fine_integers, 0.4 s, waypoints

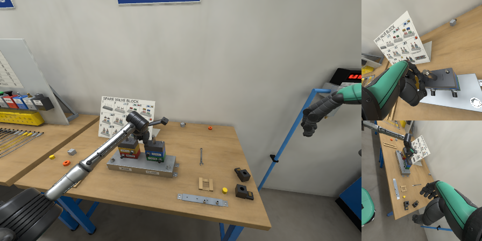R 269 -331 445, -1 0 -100, 87 50 -1, 62, tips 15 8 124, 21 85 125, 4 85 125, -13 85 122, -28 88 109. L 619 104 163, -2 0 -100, -98 -20 2, 0, tips 18 -37 106, 19 -57 108, 6 -44 67, -10 -40 59, -21 -40 53. Base. Camera 114 -11 601, 85 -10 -52, -11 -99 1
26864,-33105,44466,-15660,-27138,20,6173,1481,834,12448,2142,8501,12543,395,8512,12516,-1252,8545,12174,-2791,8774,10940,61946,10396,16337,24259,-19831,-256,0,1763,-3651,10578,1890,-5729,10776,635,-4371,6654,-972,-4031,5945,-2125,-3990,5346,0,0,0

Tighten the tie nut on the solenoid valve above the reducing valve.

26891,-33090,44465,-15663,-27140,37,6211,1467,842,12449,2139,8531,12537,398,8526,12518,-1250,8560,12175,-2792,8771,10942,62079,10359,16231,15488,-27210,-137,0,1959,-4792,9929,2080,-4473,10025,637,-4473,6316,-972,-4205,5615,-2129,-4111,5114,0,9,-2
